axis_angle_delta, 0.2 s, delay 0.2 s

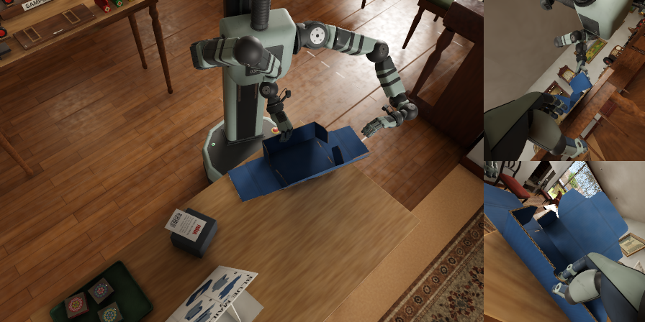R 376 20 831, 21 4 -98, 96 19 21, 0, tips 12 31 104, 18 41 105, 2 40 105, -11 40 102. L 404 371 770, 18 -75 -64, -14 62 -77, 59, tips 13 -4 105, 18 -75 106, 3 -75 105, -10 -76 102. Base. Camera 1161 -399 2017, -52 16 -84, 28 96 1

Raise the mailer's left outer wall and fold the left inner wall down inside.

right position: 0.0 0.0 -0.4; rotation: -0.02 0.79 -0.61 0.4; thumb: 0.5 3.7 -2.3; index: -0.2 -1.9 -1.0; middle: 0.3 -1.2 -0.7; ring: 0.2 -0.6 -0.3
left position: 0.4 -2.1 -4.5; rotation: -0.98 -0.21 0.00 5.3; gripper: 5.9; thumb: 0.0 0.0 0.0; index: 0.0 0.0 0.0; middle: 0.0 0.0 0.0; ring: 0.0 0.0 0.0
base: 0.0 0.0 0.0
